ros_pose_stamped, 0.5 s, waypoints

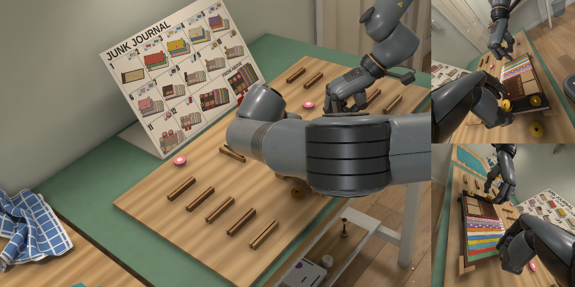R 460 -66 857, 13 9 -99, 78 61 16, 0, tips 24 44 81, 23 44 123, 6 43 75, -13 40 67. L 507 110 877, 0 0 -100, -19 98 0, 42, tips 17 -18 124, 26 -76 125, 6 -76 125, -13 -40 67. Base. Camera 117 865 1581, 49 -63 -61, -84 -52 -14
right_pose: {position: {x: 0.4600, y: -0.0664, z: 0.8569}, orientation: {x: 0.438, y: 0.896, z: 0.069, w: 0.036}}
right_gripper: {position: 0.0000}
right_thumb: {thumb_x: 0.0236, thumb_y: 0.0438, thumb_z: 0.0805}
right_index: {index_x: 0.0232, index_y: 0.0443, index_z: 0.1226}
right_middle: {middle_x: 0.0056, middle_y: 0.0435, middle_z: 0.0751}
right_ring: {ring_x: -0.0131, ring_y: 0.0399, ring_z: 0.0668}
left_pose: {position: {x: 0.5066, y: 0.1098, z: 0.8766}, orientation: {x: 0.094, y: -0.996, z: 0.000, w: 0.000}}
left_gripper: {position: 0.0416}
left_thumb: {thumb_x: 0.0170, thumb_y: -0.0177, thumb_z: 0.1236}
left_index: {index_x: 0.0262, index_y: -0.0758, index_z: 0.1249}
left_middle: {middle_x: 0.0056, middle_y: -0.0758, middle_z: 0.1246}
left_ring: {ring_x: -0.0131, ring_y: -0.0401, ring_z: 0.0666}
base: {forward: 0.0000, left: 0.0000, turn_left: 0.000}

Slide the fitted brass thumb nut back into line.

right_pose: {position: {x: 0.4626, y: -0.0671, z: 0.8485}, orientation: {x: 0.438, y: 0.895, z: 0.070, w: 0.037}}
right_thumb: {thumb_x: 0.0237, thumb_y: 0.0441, thumb_z: 0.0803}
right_index: {index_x: 0.0235, index_y: 0.0445, index_z: 0.1229}
right_middle: {middle_x: 0.0056, middle_y: 0.0435, middle_z: 0.0750}
right_ring: {ring_x: -0.0127, ring_y: 0.0400, ring_z: 0.0676}
left_pose: {position: {x: 0.5073, y: 0.1091, z: 0.8700}, orientation: {x: 0.095, y: -0.995, z: 0.000, w: 0.000}}
left_gripper: {position: 0.0418}
left_thumb: {thumb_x: 0.0169, thumb_y: -0.0179, thumb_z: 0.1236}
left_index: {index_x: 0.0260, index_y: -0.0764, index_z: 0.1248}
left_middle: {middle_x: 0.0056, middle_y: -0.0765, middle_z: 0.1245}
left_ring: {ring_x: -0.0133, ring_y: -0.0405, ring_z: 0.0664}
